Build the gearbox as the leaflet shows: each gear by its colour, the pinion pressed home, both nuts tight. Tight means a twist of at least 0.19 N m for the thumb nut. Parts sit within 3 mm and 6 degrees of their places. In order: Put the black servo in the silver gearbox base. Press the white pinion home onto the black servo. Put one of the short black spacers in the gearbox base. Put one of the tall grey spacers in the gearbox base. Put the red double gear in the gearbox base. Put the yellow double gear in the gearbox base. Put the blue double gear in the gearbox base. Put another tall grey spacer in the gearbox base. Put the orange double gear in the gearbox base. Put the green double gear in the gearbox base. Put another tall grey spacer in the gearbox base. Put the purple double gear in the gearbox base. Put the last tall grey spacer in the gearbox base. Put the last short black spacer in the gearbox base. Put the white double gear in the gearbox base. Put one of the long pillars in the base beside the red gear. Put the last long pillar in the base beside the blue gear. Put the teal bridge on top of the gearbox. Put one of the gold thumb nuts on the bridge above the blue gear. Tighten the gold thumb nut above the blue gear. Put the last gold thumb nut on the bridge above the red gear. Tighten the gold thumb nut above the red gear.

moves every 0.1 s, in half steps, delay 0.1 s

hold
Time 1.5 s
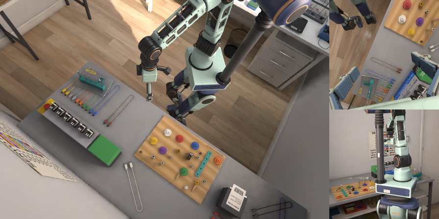C566 R499712371500600499511499401138e564610421

hold
hold
Re493500507
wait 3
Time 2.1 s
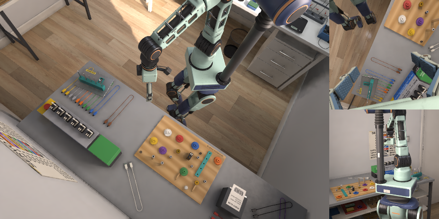C566 R498712371500600499511499401138e563610422

hold
hold
B500500501
B501499506
B502499516
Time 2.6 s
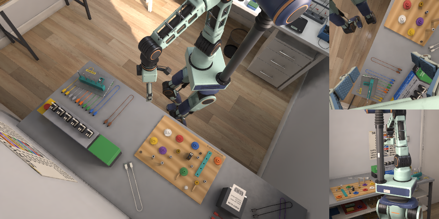C566 R499712371500600499511499401138e563610422

B503498527
B505497537
B506496546
B507496555
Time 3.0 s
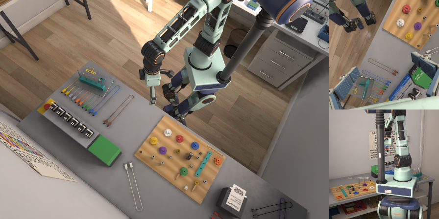C566 R502712365500600499518499402138e563610421

B508495562
B509494567
B510494573
B510495575
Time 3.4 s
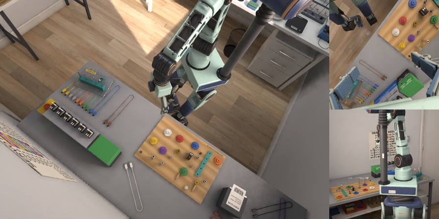C566 R513712353500600499536500407138e562610419

B510494578
B510494578
B510494577
B510494575
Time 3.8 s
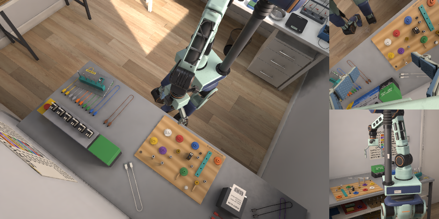C566 R530712340500600500557500418138e562610416

B509495570
B508495565
B507496557
B506496550
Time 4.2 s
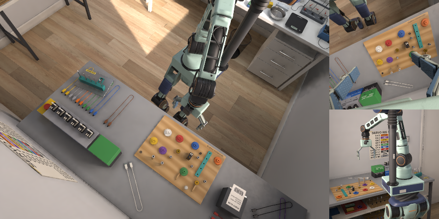C566 R548712332500600500573500432138e563610413

B505497541
B504497532
B503498522
B502499511
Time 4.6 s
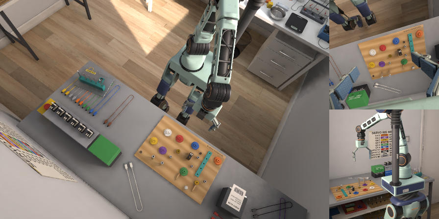C566 R559712330500600499582500442138e563610412

hold
hold
hold
hold
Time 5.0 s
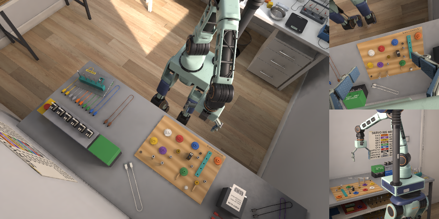C566 R561712329500600499583499444138e563610411

R499502498500500500460
R501514492500500500460
R503532483500500500460
R507560468500500500460
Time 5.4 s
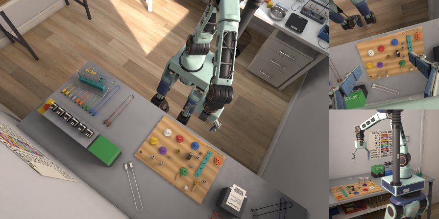C566 R561714328500600499583499444121e564610410

R509584451500500500460
R511600443500500500460
R511610440500500500460
R511612440497500500460
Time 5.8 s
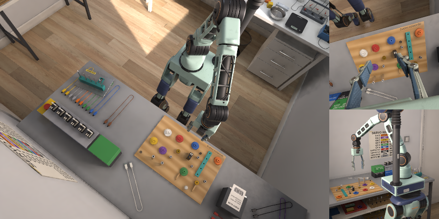C566 R563733318500600501583500444064e565616395

R510612439
R507604445
R507596455
R505580466
